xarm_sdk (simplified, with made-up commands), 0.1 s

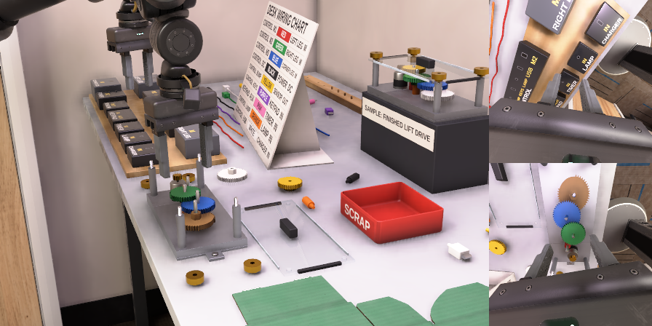R 445 -209 898, 1 0 -100, -97 -24 -1, 66. L 433 192 954, 0 0 -100, -94 -33 0, 35. Base. Camera 251 -1207 1272, 27 90 -35, 95 -30 -3
right.set_servo_cartesian([445.1, -209.3, 898.3, -179.4, -0.1, -76.0])
right.set_gripper_position(514)
left.set_servo_cartesian([433.0, 191.8, 953.7, 180.0, -0.2, -70.9])
left.set_gripper_position(271)
base.move(0.0, 0.0, 0.0)

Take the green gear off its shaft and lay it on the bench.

right.set_servo_cartesian([440.5, -210.5, 880.1, -180.1, -0.2, -76.1])
left.set_servo_cartesian([433.5, 191.7, 953.5, 180.0, -0.1, -70.9])
base.move(-0.1, 0.0, 0.0)
